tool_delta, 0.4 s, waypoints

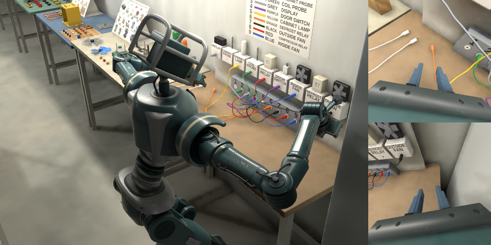R 485 776 1154, 51 71 49, 69 0 -72, 30. L 53 921 1871, 39 71 59, 83 -1 -55, 33. Base. Camera 1021, -2 53 85, 100 4 0

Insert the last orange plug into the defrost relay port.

R500500500500500500500 L513497569501500499497 B500500500
